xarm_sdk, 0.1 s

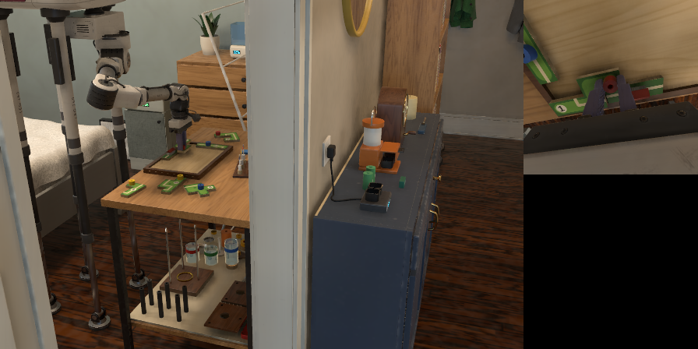R 502 14 26, -1 0 -100, 0 -100 0, 21. Base. Camera 1566 -1974 820, -32 87 -38, 94 34 -1
arm.set_servo_cartesian([501.9, 13.7, 25.7, -180.0, 0.3, -0.1])
arm.set_gripper_position(161)
base.move(0.0, 0.0, 0.0)

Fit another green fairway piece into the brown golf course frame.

arm.set_servo_cartesian([501.9, 13.7, 23.7, -179.9, 0.3, -0.1])
arm.set_gripper_position(0)
base.move(-0.1, 0.0, 0.0)
